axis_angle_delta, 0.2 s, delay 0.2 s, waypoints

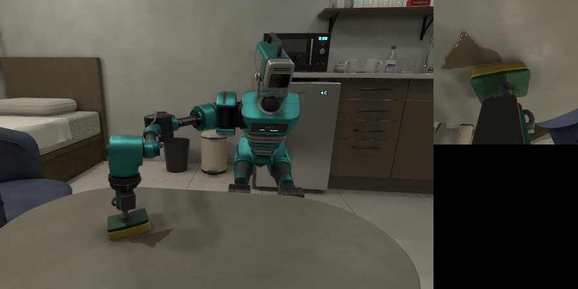R 675 -379 521, 3 -6 -100, 61 -79 6, 40. Camera 1193 -102 863, -96 -10 -25, -11 99 1

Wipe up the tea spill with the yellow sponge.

position: -0.2 2.0 0.0; rotation: 0.95 0.33 0.01 11.7
